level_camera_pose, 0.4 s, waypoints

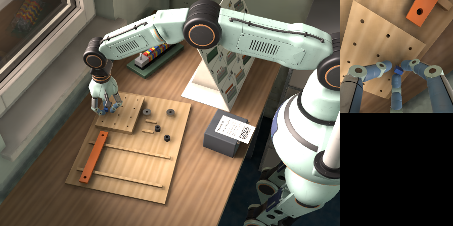R -204 1099 976, 1 100 0, -97 1 23, 20, tips 0 -18 146, 16 9 146, -16 9 147. Base. Camera 1149, 1 75 66, 100 -1 0
R449775494501600500403501523020t500500500i500500500m500500500 B500500500

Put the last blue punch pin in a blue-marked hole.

R449775494501600500403501523000t500508500i494497500m508495500
